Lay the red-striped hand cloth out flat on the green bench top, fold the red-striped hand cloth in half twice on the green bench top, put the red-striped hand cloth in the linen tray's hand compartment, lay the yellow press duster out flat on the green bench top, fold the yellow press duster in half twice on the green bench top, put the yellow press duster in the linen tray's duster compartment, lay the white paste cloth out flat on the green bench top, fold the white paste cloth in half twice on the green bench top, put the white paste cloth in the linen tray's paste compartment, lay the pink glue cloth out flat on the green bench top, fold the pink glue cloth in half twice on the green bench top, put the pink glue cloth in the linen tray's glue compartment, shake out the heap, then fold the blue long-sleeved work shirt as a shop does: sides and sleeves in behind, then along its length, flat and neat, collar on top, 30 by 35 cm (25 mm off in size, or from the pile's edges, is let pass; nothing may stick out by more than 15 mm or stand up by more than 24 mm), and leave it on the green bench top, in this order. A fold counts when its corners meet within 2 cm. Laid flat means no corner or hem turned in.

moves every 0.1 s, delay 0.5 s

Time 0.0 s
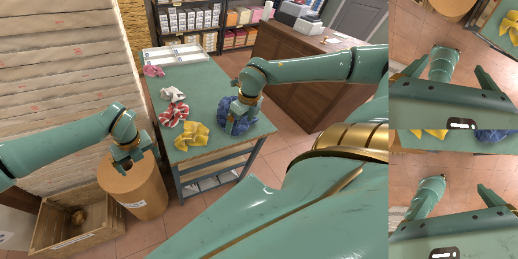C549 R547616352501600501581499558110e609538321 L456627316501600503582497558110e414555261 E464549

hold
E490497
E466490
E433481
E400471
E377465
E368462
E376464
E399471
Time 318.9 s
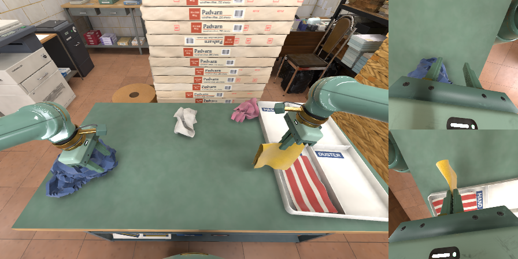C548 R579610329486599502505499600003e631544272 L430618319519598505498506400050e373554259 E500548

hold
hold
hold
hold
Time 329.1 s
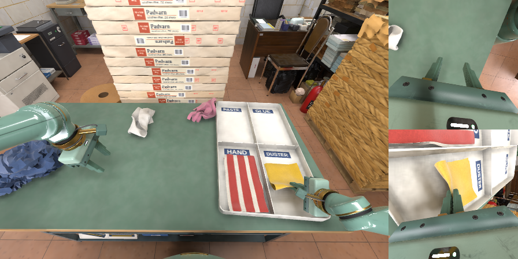C548 R598652311490575566506435575003e641558242 L430618319519598505498506400050e373554259 E500548

R500503495
R500503494500500500504
R500501492
R499499489500500500504
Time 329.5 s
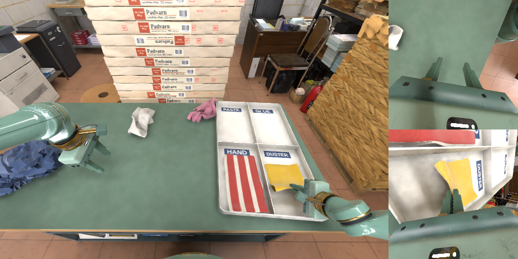C548 R598652310490574566506434575006e640558241 L430618319519598505498506400050e373554259 E500548

R499498489
R499496489
R499490490497500500500
R500484492494500500500
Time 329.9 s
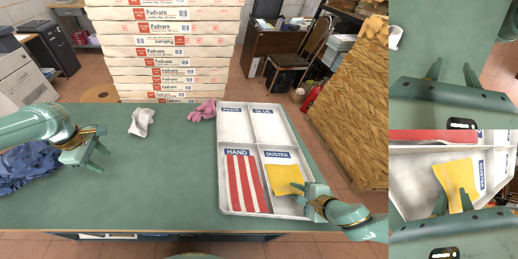C548 R598653308490574566506434575030e640558241 L430618319519598505498506400050e373554259 E500548

R500481494493500500500
R498480496493500501503
R493478502490500500500
R488475508487501500500
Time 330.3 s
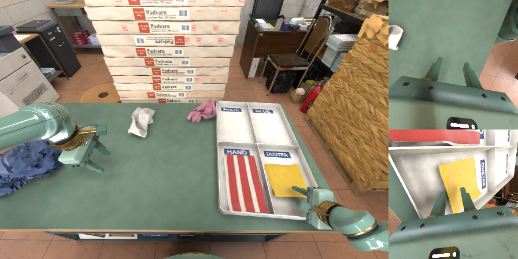C548 R598652303490574566506434575034e641557239 L430618319519598505498506400050e373554259 E500548

R485473509485500499500
R485473508485500499500
R484472508485500500500
R484472508485500500503
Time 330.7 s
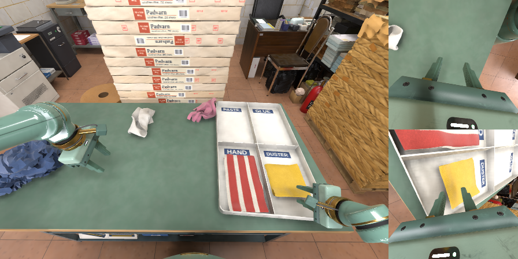C548 R597644301490581558506442582037e643549237 L430618320519598505498506400050e373554259 E500548

R483472508485500499500
R485473508485500499500e494505528
R491483506
R497494503497500500500
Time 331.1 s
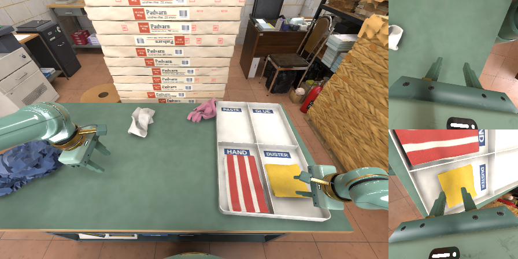C548 R591631305491592537506463593037e642548240 L430618320519598505498506400050e373554259 E500548

hold
hold
hold
hold
